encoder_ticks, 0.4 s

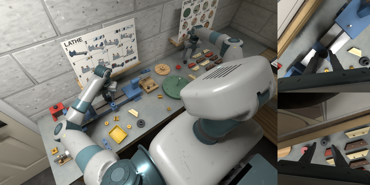R joints 75 61 -90 49 -87 76 -168, 616 -701 70, 0 1 -100, -42 -91 -1, 59. L joints 57 20 -59 99 60 -111 26, 590 78 99, -1 1 -100, -63 -78 0, 41. Torso joints 806. Base. Camera 48 221 926, 47 -34 -82, -56 -83 1
2907,2742,1028,2605,1062,2913,142,59,2696,2271,1374,3170,2732,788,2342,41,806,0,0,2048

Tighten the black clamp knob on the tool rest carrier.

2907,2742,1028,2605,1062,2913,142,59,2696,2270,1373,3169,2731,787,2342,31,806,0,0,2048
